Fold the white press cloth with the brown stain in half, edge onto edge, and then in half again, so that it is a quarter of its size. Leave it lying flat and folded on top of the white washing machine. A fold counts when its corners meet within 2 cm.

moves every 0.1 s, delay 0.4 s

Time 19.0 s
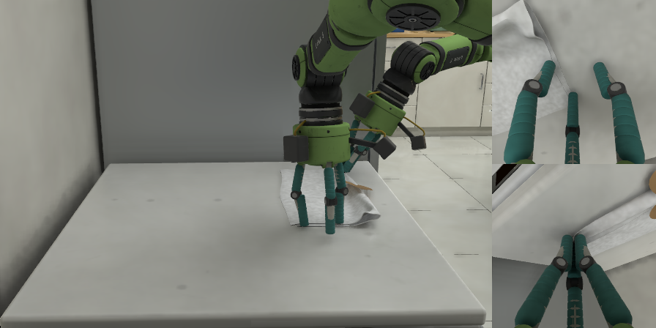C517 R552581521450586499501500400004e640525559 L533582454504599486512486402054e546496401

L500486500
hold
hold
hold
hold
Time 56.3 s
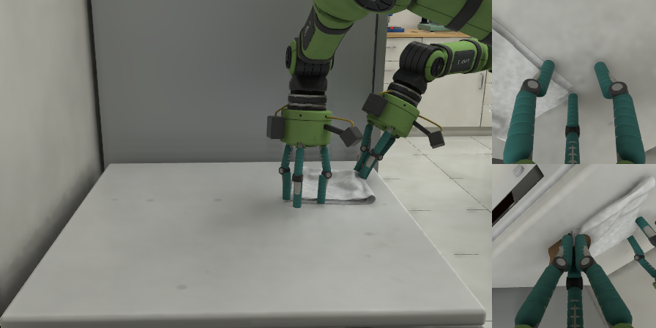C517 R557580508453586480505480402004e642531560 L527582480495599485471484406056e544493428

L501504499499498499491
L502504498499496500500
L502504498499493500500
L502504497499491500500
L502504496499491499500
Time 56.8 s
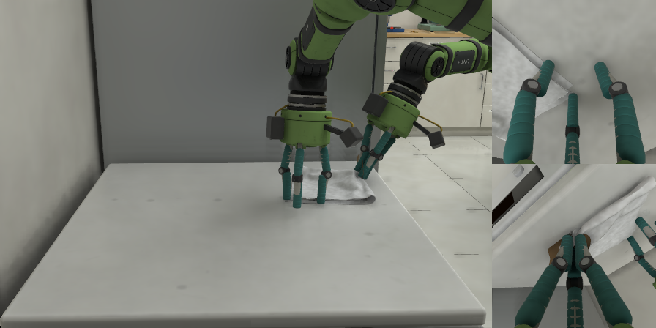C517 R558580508453586480505480402004e642531560 L527582480495599486471485406056e544493428

L502504496499493499500
L502504497499495499500
hold
hold
hold
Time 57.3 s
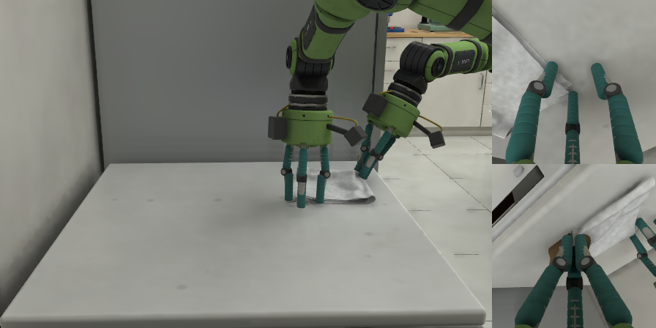C517 R558580508453586480505480402004e642531560 L527582480496599486480485403047e544492428

R499499500500500500534
R499497500
R499491500
R499486500
R495479500
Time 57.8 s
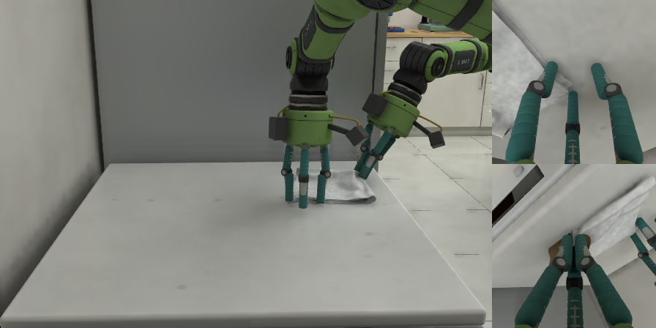C517 R558580508453586480505480402006e642531560 L528582480497599486484485402047e544492428

R489475501500501498500
R474478501501502496500
R459485502502504494500
R447492502503505493500
R443497503503506492500
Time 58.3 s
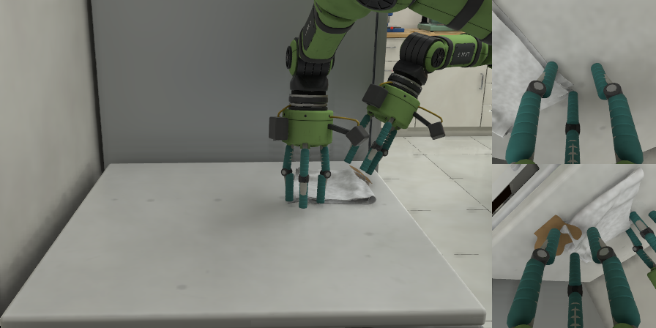C517 R557575508453586480505480402039e641529560 L528582480497599486484485402047e544492428

R446499503503505493500 L500504498
R452500502503505494500
R464501501503504496500
R478500501
hold
